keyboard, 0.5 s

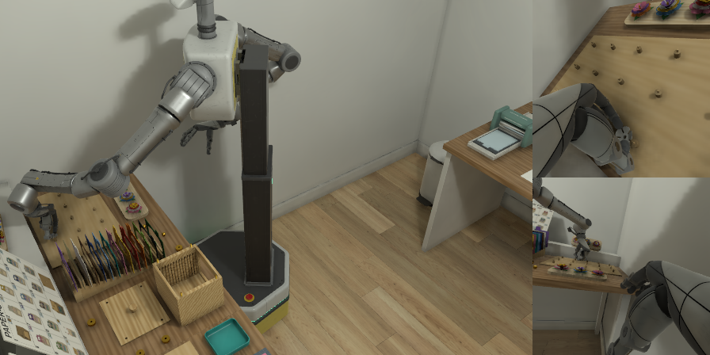R -313 1291 1863, -34 78 -52, -88 -47 -12, 104, tips 9 -10 133, 25 112 135, 6 113 135, -11 113 131. L -798 1335 1361, 7 96 -26, 4 -26 -96, 10, tips 17 -32 122, 18 -69 124, 7 -47 76, -11 -43 68. Base. Camera 1349, 0 62 79, 100 0 0

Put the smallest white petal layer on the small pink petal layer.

L> r8 w3 x5 middle 0 0 -1 ring 0 -1 -1
